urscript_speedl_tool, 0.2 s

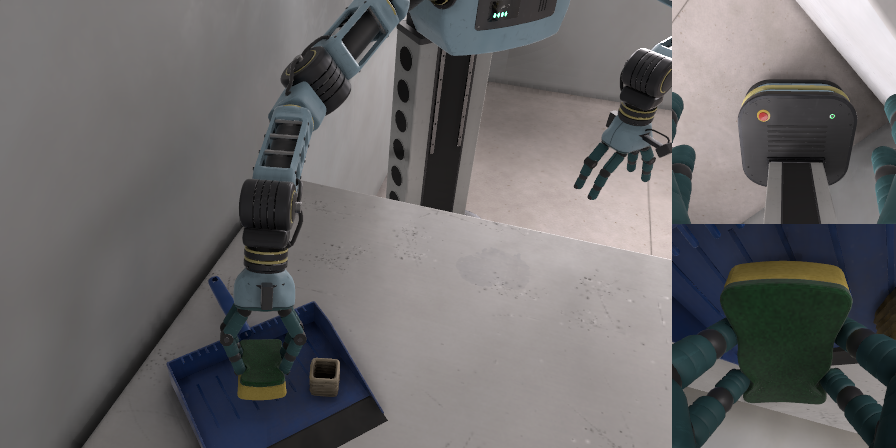R -102 717 568, -6 88 -46, 98 14 12, 45, tips 19 -29 132, 19 32 131, -19 32 132, -19 -30 132. L 533 707 990, 0 100 0, -90 0 -43, 112, tips 19 66 131, 19 -66 131, -19 -66 131, -19 66 131. Camera 789, 0 64 77, 100 0 0

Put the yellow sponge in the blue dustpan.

speedl(in_tool([0.030, 0.004, 0.063, 0.00, 0.00, 0.00]), a=5) # right
rq_move(186) # right
set_thumb([0.000, 0.000, 0.000]) # right
set_index([0.000, 0.000, 0.000]) # right
set_middle([0.000, 0.000, 0.000]) # right
set_ring([0.000, 0.000, 0.000]) # right
speedl(in_tool([0.000, 0.000, 0.000, 0.00, 0.00, 0.00]), a=5) # left
rq_move(0) # left
set_thumb([0.000, 0.000, 0.000]) # left
set_index([0.000, 0.000, 0.000]) # left
set_middle([0.000, 0.000, 0.000]) # left
set_ring([0.000, 0.000, 0.000]) # left
